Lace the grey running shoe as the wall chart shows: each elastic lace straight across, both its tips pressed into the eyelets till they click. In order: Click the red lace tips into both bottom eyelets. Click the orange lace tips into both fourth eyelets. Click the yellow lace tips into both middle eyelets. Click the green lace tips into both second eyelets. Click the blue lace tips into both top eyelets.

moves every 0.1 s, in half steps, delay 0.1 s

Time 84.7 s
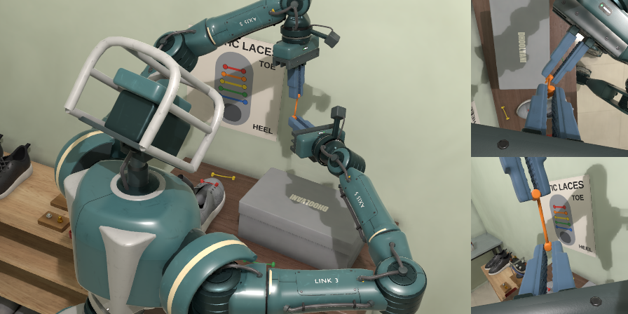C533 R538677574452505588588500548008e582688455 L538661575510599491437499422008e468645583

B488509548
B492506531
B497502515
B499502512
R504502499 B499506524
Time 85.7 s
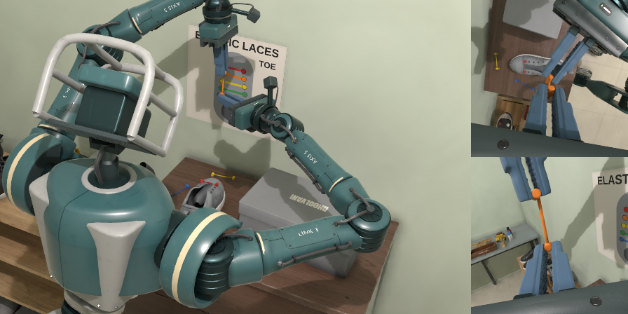C533 R495677597428505569569500572008e573688497 L495661598512599495464499407008e425645584

B495514552
B497510538
B498506521
hold
hold
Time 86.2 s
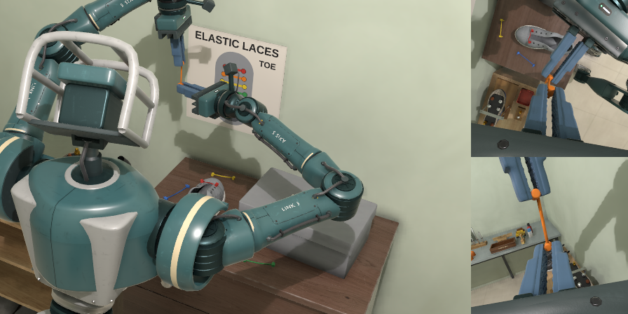C533 R476677604420505560560500580008e566688513 L476661604513599496475499403008e408645582

hold
hold
hold
R500500500 L500500500502502499500
R502500499499500498500 L498500499506504500500e489492495
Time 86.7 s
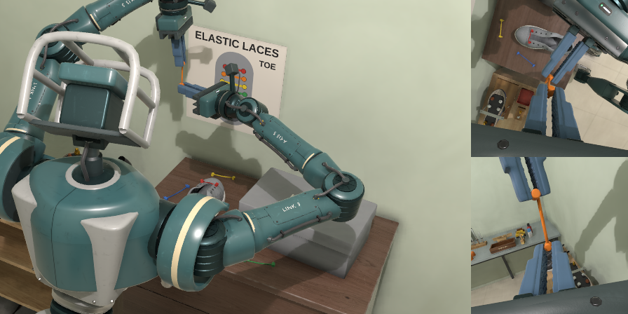C533 R477677603420505560560500580008e566688513 L477661604513599497474500403008e409645582

R507500498497500495500 L495500503515512498500
R509498496494500492500 L491500504522520494500e460484496
R512498495490500489500 L488500507533528492500
R514498495489502487500 L486500507541532492500
R516496494490502485500 L486502507546536491500
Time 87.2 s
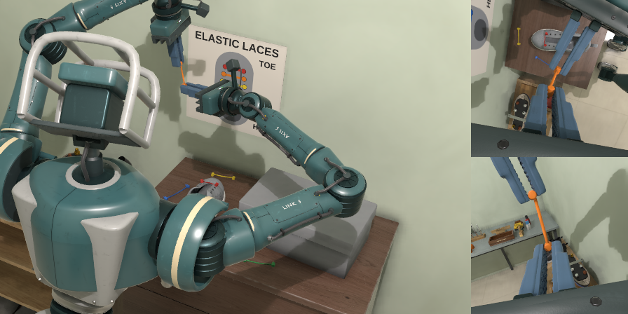C533 R479677602421515560560500580008e567682511 L474661605519597517457524413008e397642581

R518492494490500485500 L486504507546538491500
R516490496488500484500 L486506507548538492500
R512488495488500484500 L488510505547538494500e435522512
R512486495488502484500 L490512506547538494500
R511484497487502486500 L492512506549538496500
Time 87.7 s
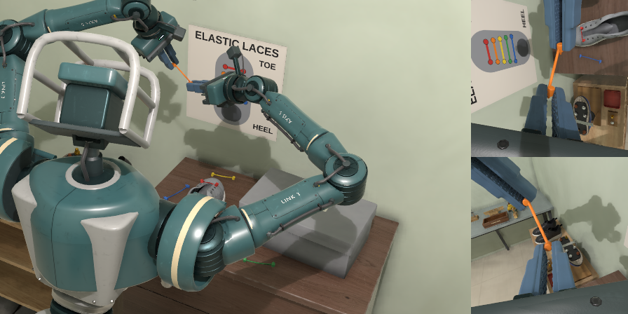C533 R483674601425532558561500579008e565672509 L471664607537580547435558451008e380647584

R509482498489500487500 L495512505549538496500
R505482497490500485500 L498514501548538498500
R502482499488500484500 L500516500548538500500
R501480498488502484500 L500516500548538500500
R500482500488502484500 L502514501548538500500
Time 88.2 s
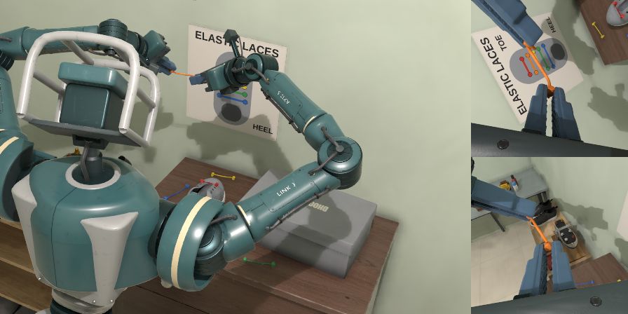C533 R484669600430548554561501579008e561663510 L470667607557555561428569506008e366655585

R498482501490502485500 L504514499547538502500
R496482501489500487500 L507514496548538505500
R494482500487500486500 L509512496548538505500
R491484502488500484500 L510512494548538507500e466536497
R489486503488502484500 L512510495548538507500e466532495
